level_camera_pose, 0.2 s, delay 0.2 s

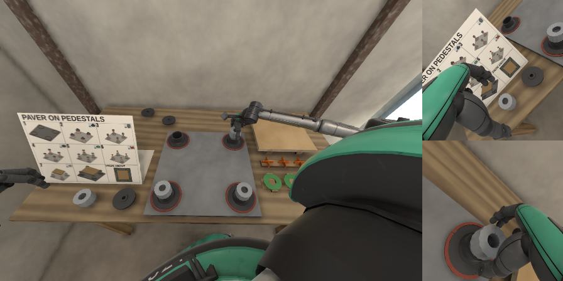R 139 502 517, 1 100 0, -9 0 100, 76, tips 15 1 124, 24 93 125, 6 93 125, -10 40 66, -22 40 59. L -438 354 110, 0 100 0, -29 0 -96, 84, tips 15 2 124, 23 -96 126, 6 -96 125, -10 -40 66, -21 -39 59. Base. Head -28 45. Camera 585, 2 74 67, 100 -3 0
R535626379501600500491500600076t500500500i500500500m500500500r500500500l500500500 L390588278500600500471500404084t500500500i500500500m500500500r500500500l500500500 B500500500 E500500

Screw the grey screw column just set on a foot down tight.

R535626379500600500443500582076t500499500
